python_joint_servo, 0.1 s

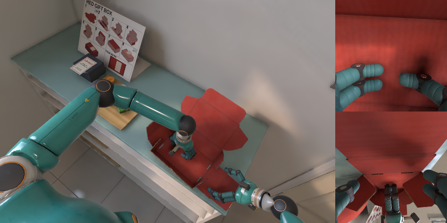R joints 60 79 -52 102 127 -50 -158, 482 -191 864, 8 75 -66, -99 10 0, 96, tips 0 -57 146, 12 56 147, -12 56 146. L joints 105 36 -87 87 88 -74 -22, 509 8 822, 4 -3 -100, 10 100 -2, 20, tips 0 19 129, 12 -18 130, -12 -19 131. Torso joints 431. Base. Camera 158 -110 1645, 49 29 -82, 59 -80 7
right.servo_j([1.054, 1.371, -0.901, 1.777, 2.208, -0.876, -2.761])
right.gripper.move(0.096)
right.move_thumb(0.000, -0.057, 0.146)
right.move_index(0.012, 0.056, 0.147)
right.move_middle(-0.012, 0.056, 0.146)
left.servo_j([1.828, 0.620, -1.520, 1.510, 1.544, -1.284, -0.380])
left.gripper.move(0.020)
left.move_thumb(0.000, 0.019, 0.129)
left.move_index(0.012, -0.018, 0.130)
left.move_middle(-0.012, -0.019, 0.131)
torso.move(0.431)
base.move(0.000, 0.000, 0.000)

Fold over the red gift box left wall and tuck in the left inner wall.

right.servo_j([1.041, 1.330, -0.895, 1.746, 2.216, -0.872, -2.789])
right.gripper.move(0.126)
right.move_thumb(0.000, -0.076, 0.144)
right.move_index(0.012, 0.075, 0.145)
right.move_middle(-0.012, 0.076, 0.145)
left.servo_j([1.814, 0.613, -1.528, 1.501, 1.537, -1.270, -0.384])
left.gripper.move(0.028)
left.move_thumb(0.000, 0.023, 0.134)
left.move_index(0.012, -0.023, 0.134)
left.move_middle(-0.012, -0.020, 0.131)
